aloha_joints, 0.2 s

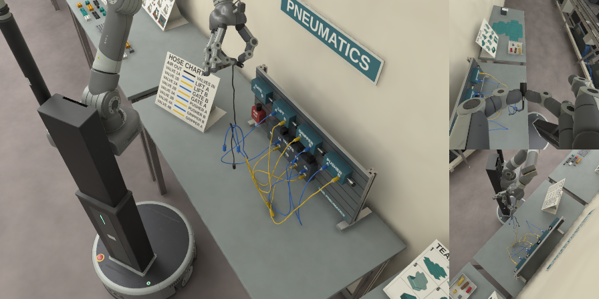R joints -1 35 -103 75 -21 91 94, 164 -533 764, -50 -50 -71, -80 58 15, 5, tips 0 -17 159, 30 95 177, 0 12 162, -30 94 177. Torso joints 954. Base. Camera -719 -960 1515, 57 31 -76, 46 -89 -2
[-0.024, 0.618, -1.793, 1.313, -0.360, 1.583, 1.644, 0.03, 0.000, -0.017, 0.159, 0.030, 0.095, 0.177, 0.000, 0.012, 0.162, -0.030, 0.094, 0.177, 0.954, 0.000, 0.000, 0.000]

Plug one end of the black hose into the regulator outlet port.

[-0.049, 0.596, -1.837, 1.356, -0.348, 1.488, 1.657, 0.00, 0.000, 0.006, 0.141, 0.030, 0.095, 0.177, 0.000, -0.022, 0.136, -0.030, 0.094, 0.176, 0.954, 0.000, 0.000, 0.000]
